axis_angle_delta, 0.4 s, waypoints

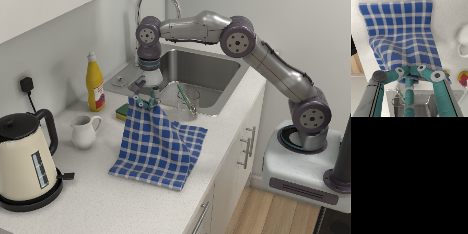R 495 134 180, 3 1 -100, 89 -45 2, 4, tips 0 -8 120, 7 4 119, -9 5 120. Camera 38 1003 781, 33 -77 -55, -92 -40 1

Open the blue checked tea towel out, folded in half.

position: -0.5 7.7 3.3; rotation: 0.47 -0.88 -0.08 6.5; gripper: 0.0; thumb: 0.0 0.3 -0.2; index: -0.5 -0.3 -0.3; middle: 0.8 -0.4 -0.4
